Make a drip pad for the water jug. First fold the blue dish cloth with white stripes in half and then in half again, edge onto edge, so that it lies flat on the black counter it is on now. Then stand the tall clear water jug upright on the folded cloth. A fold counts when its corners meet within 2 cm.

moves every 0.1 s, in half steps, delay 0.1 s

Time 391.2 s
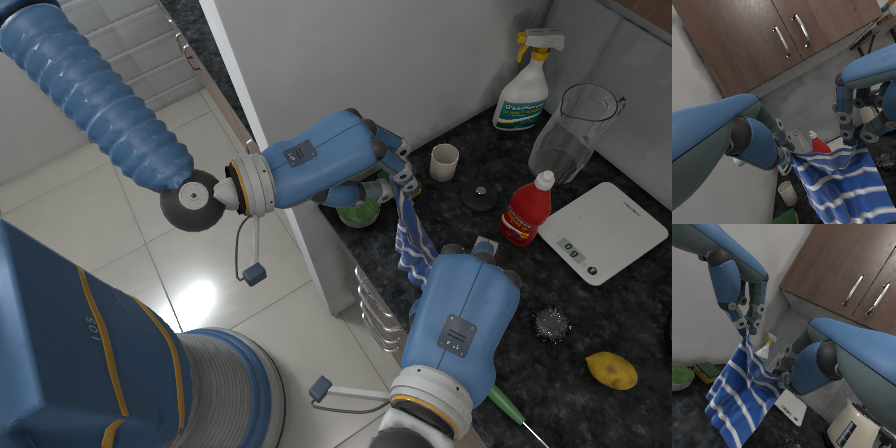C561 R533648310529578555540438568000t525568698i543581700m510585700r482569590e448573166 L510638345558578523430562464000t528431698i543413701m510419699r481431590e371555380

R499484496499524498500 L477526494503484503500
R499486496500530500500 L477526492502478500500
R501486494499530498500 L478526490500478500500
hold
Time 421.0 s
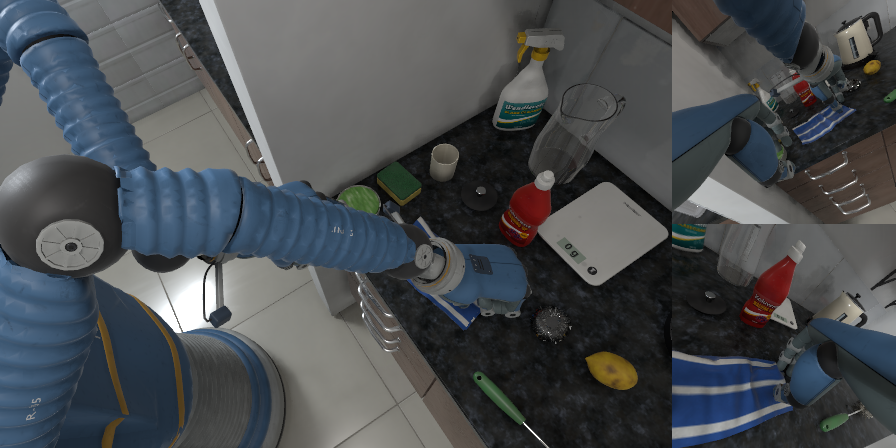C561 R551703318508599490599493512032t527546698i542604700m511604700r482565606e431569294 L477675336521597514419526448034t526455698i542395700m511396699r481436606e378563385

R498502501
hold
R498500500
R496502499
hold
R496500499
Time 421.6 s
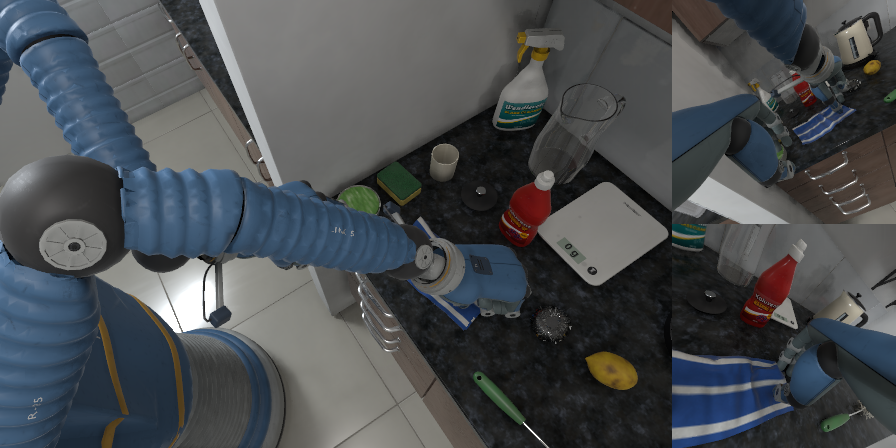C561 R551704318508599490599493512032t527546698i542604700m511604700r482565606e432569295 L477675336521597514419526448034t526455698i542395700m511396699r481436606e378563385

Rt499500500
hold
hold
R498500500
R498500500498500500500
R498500500498500501500
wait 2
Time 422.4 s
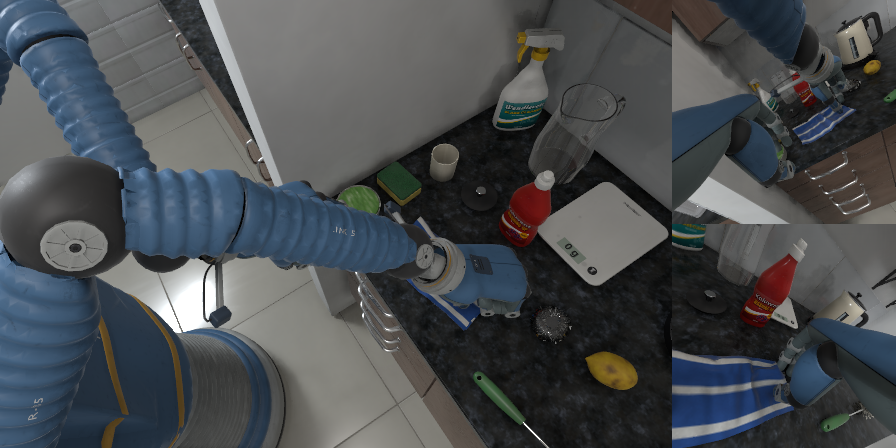C561 R551704318508599490599494512032t526546698i542604700m511604700r482565606e432569294 L477675336521597514419526448034t526455698i542395700m511396699r481436606e378563385

hold
R496500499
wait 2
R498502500500500500500
R498502500499500504500
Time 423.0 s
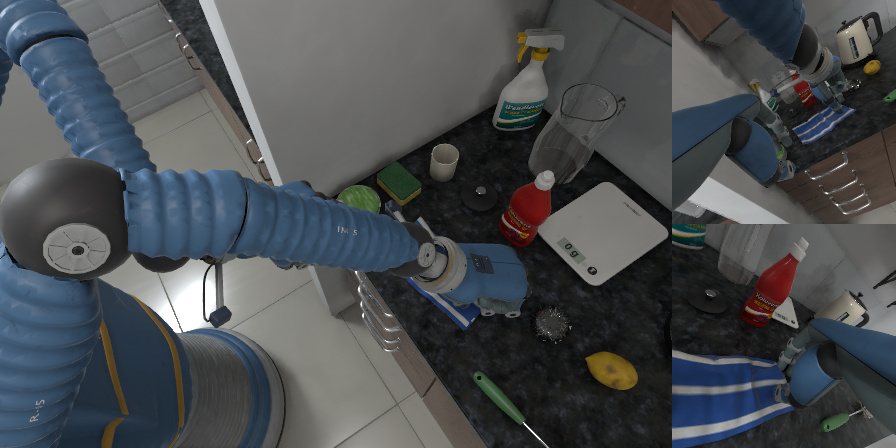C561 R551704318507599489599494512032t526546698i542604700m511604700r482565606e433569294 L477675336521597514419526448034t526455698i542395700m511396699r481436606e378563385

R498502500500500506500
hold
R499500498
Ri500500499
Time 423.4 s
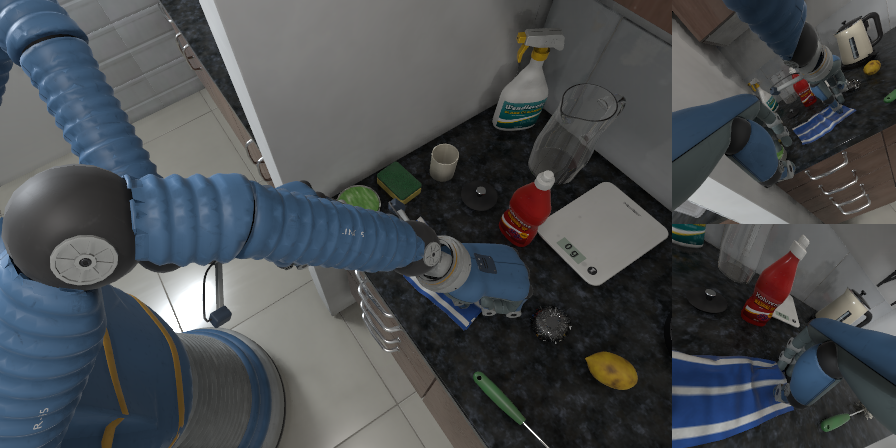C561 R552704318504599489599497512031t526546698i541603700m511604700r482565606e435569291 L477675336521597514419526448034t526455698i542395700m511396699r481436606e378563385

Rt501500500
hold
hold
hold
hold
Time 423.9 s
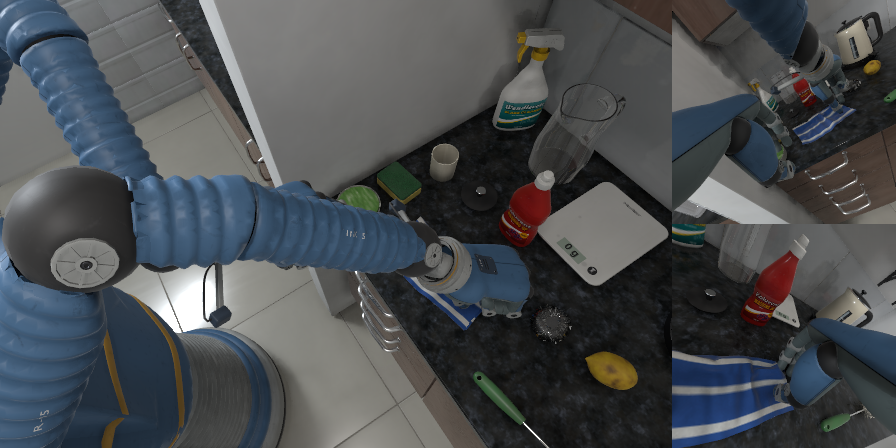C561 R552704318504599490599497512031t526547698i542603699m511604700r482565606e435569291 L477675336521597514419526448034t526455698i542395700m511396699r481436606e378563385

R496500501499500504500i501500501
hold
R498500500
hold
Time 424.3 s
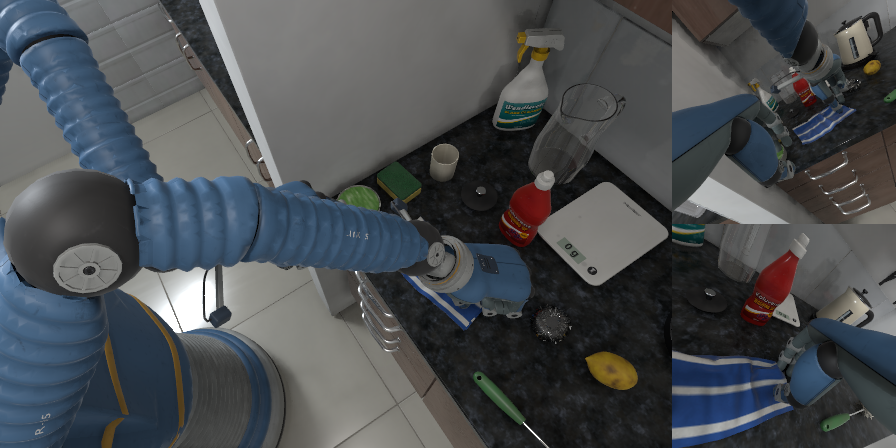C561 R552704318503599489599499512031t527547698i542603700m511604700r482565606e436568290 L477675336521597514419526448034t526455698i542395700m511396699r481436606e378563385

hold
Ri500501500
hold
hold
Ri500501500
hold
Ri500502501
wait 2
Ri500502500
R496502501498500500500
hold
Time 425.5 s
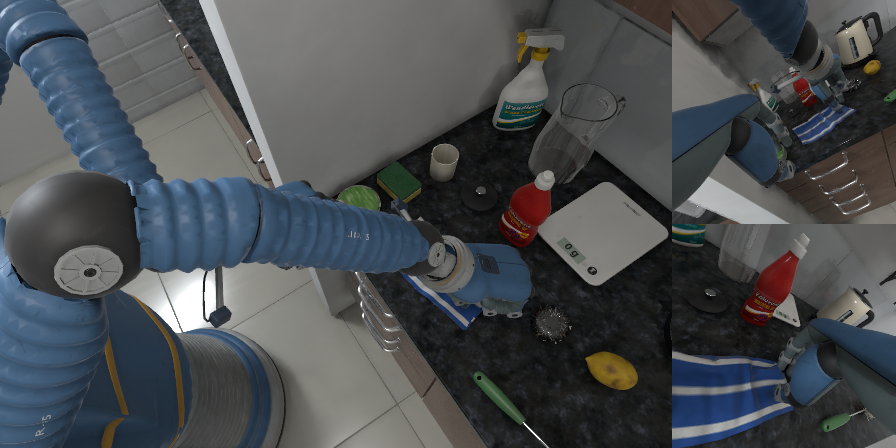C561 R552704318503599489599499512031t527547698i542603700m511604700r482565606e437568289 L477675336521597514419526448034t526455698i542395700m511396699r481436606e378563385

R494500500
R494500499500500500500i500502501
Ri500502501
R496500499
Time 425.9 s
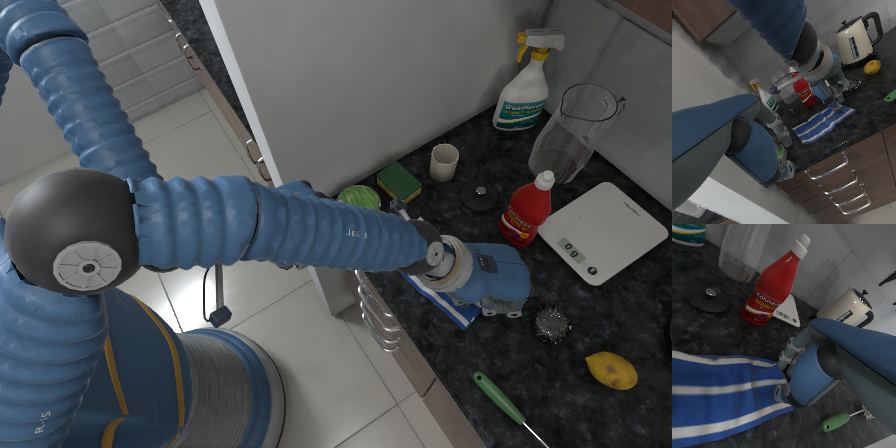C561 R552704318503599489599498512031t527547698i541603700m511604700r482565606e436569290 L477675336521597514419526448034t526455698i542395700m511396699r481436606e378563385

hold
hold
R500500500t500491500i500511500m500508500
R508500502t500484500i500521500m500516500
R516500502i500522500m500514500
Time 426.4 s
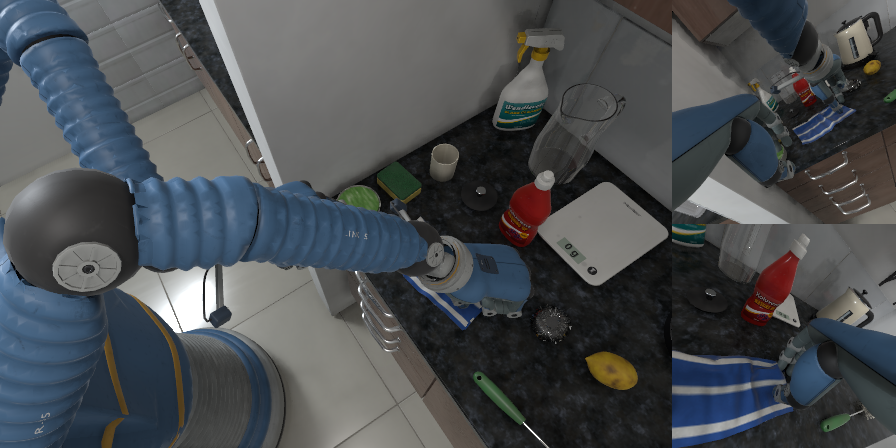C561 R552704318503599489599498512040t527542698i541608700m511608700r482565606e436568290 L477675336521597514419526448034t526455698i542395700m511396699r481436606e378563385

R520500503i500517500
R518500502t500495500i500510499
Ri501507500
Rt499495501i501504500
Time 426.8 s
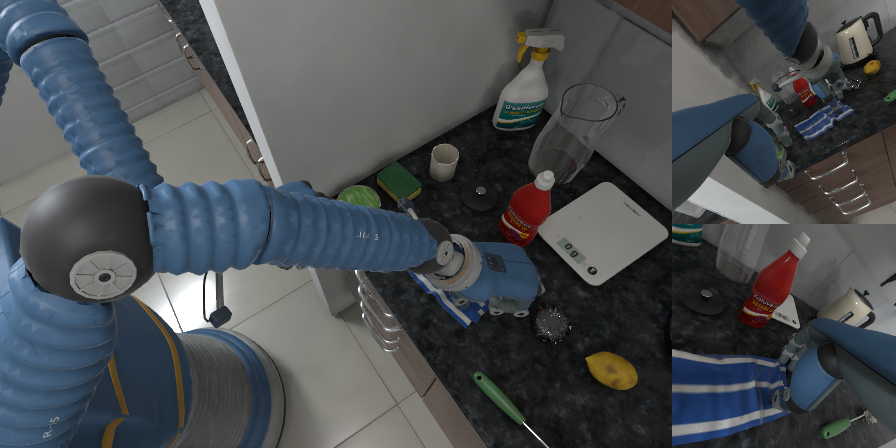C561 R555704318503599489599499512064t527533698i541626699m511619700r482565606e439570289 L477675336521597514419526448034t526455698i542395700m511396699r481436606e378563385

Rt499499500i501505500m500499499
Rt500507499i500497500m500497499r500500498
Rt501515498i499492500m500493498r500500495
Rt502523496i499487500m500490498
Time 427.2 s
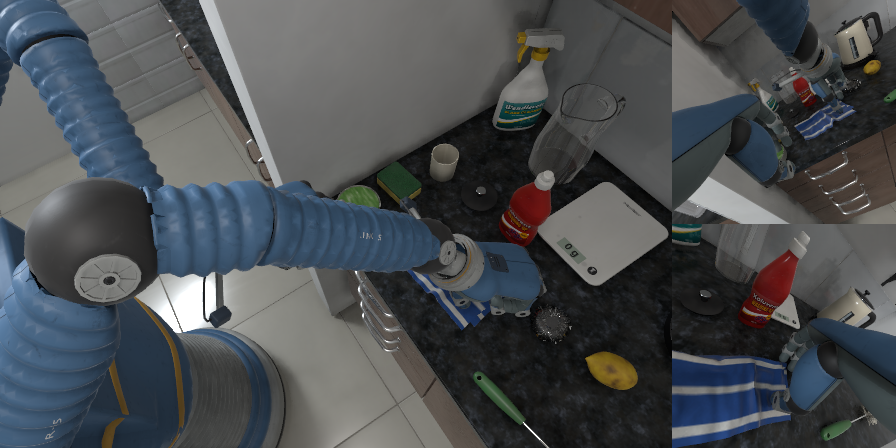C561 R555704318502599489599499512063t526534697i542629699m511617699r482565605e440570288 L477675336521597514419526448034t526455698i542395700m511396699r481436606e378563385

Rt502520496i499488499m500491498r500500495
Rt501509498r500500495
Rt498479504i501500501m500510503r500500505
Rr500500507
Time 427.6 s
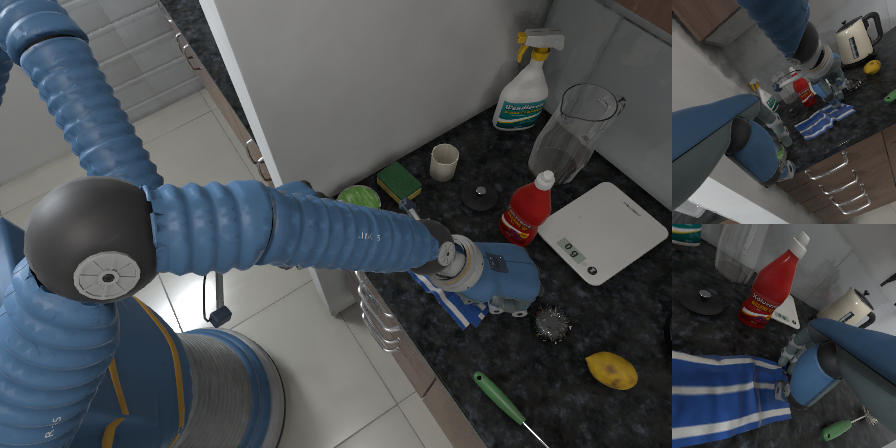C561 R556705318503599489599498512032t528554694i541616698m511608697r482565599e439570289 L477675336521597514419526448034t526455698i542395700m511396699r481436606e378563385

Ri502504502m500510502
Rt500492501
Rt501495500i501503501
L498498501
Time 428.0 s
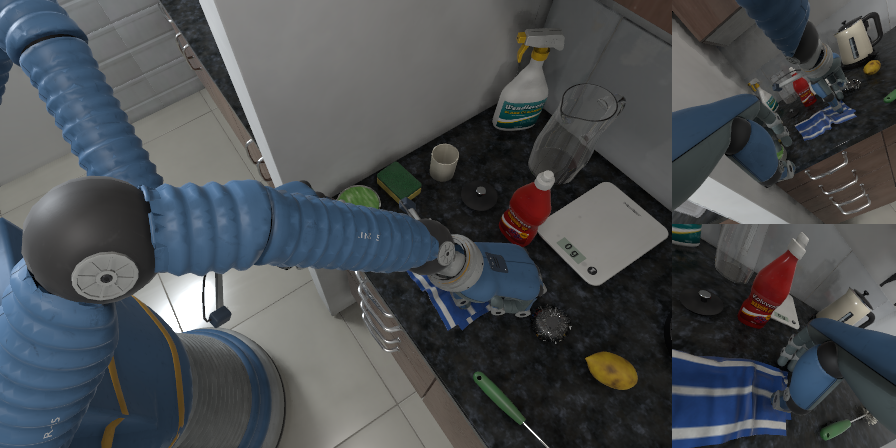C561 R555704318503599489599498512062t526531698i542618700m511619700r482565606e439570289 L477675336521597514419526448034t526455698i542395700m511396699r481436606e378563385

Ri500504500
hold
R498492501
R496480501t501500500
R496464501
